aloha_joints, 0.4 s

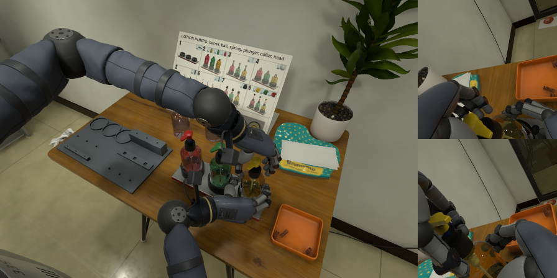R joints 7 0 -49 105 -68 -91 147, 508 -68 84, 94 7 -34, 8 -100 0, 53, tips 15 12 124, 24 80 125, 7 81 125, -10 43 56, -22 42 50. L joints 94 20 -101 101 68 -49 41, 510 -67 139, -1 0 -100, -64 77 1, 52, tips 15 -13 124, 21 -80 125, 4 -80 125, -13 -81 122, -28 -83 109. Torso joints 624. Base. Camera 174 -165 604, 57 39 -72, 56 -83 -1
[1.633, 0.352, -1.764, 1.764, 1.191, -0.862, 0.714, 0.54, 0.015, -0.013, 0.124, 0.021, -0.080, 0.125, 0.004, -0.080, 0.125, -0.013, -0.081, 0.122, -0.028, -0.083, 0.109, 0.123, -0.005, -0.861, 1.840, -1.191, -1.591, 2.568, 0.56, 0.015, 0.012, 0.124, 0.024, 0.080, 0.125, 0.007, 0.081, 0.125, -0.010, 0.043, 0.056, -0.022, 0.042, 0.050, 0.624, 0.000, 0.000, 0.000]

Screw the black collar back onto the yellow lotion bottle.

[1.558, 0.175, -1.667, 1.774, 0.893, -1.481, 1.603, 0.54, 0.015, -0.012, 0.124, 0.021, -0.080, 0.125, 0.004, -0.081, 0.125, -0.013, -0.081, 0.122, -0.028, -0.083, 0.109, 0.125, -0.007, -0.860, 1.846, -1.190, -1.594, 2.560, 0.40, 0.019, 0.048, 0.115, 0.022, 0.062, 0.122, 0.005, 0.062, 0.120, -0.010, 0.043, 0.055, -0.021, 0.041, 0.051, 0.620, 0.000, 0.000, 0.000]
